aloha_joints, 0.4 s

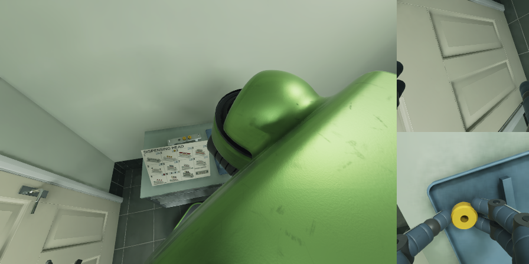R joints 106 30 36 -38 -38 -119, -114 -763 33, 0 0 -100, 79 62 0, 21, tips 0 -20 145, 12 17 147, -12 19 146. L joints 36 -13 114 2 -96 -20, 426 421 184, 68 18 -71, -68 -18 -71, 126, tips 0 75 145, 12 -74 147, -12 -74 147. Torso joints 816. Base. Head -52 55. Camera 75 -59 991, 35 -45 -82, -79 -61 0
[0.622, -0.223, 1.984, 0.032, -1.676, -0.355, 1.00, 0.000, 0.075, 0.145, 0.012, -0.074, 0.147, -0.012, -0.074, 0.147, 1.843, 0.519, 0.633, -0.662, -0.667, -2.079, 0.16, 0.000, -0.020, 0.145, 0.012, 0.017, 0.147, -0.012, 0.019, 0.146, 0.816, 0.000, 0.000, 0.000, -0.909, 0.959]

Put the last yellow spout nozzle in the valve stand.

[0.624, -0.223, 1.982, 0.033, -1.676, -0.356, 1.00, 0.000, 0.075, 0.145, 0.012, -0.074, 0.147, -0.012, -0.074, 0.147, 1.844, 0.442, 0.868, -0.560, -0.796, -2.216, 0.05, 0.000, -0.010, 0.142, 0.012, 0.009, 0.144, -0.012, 0.013, 0.145, 0.816, 0.000, 0.000, 0.000, -0.907, 0.959]
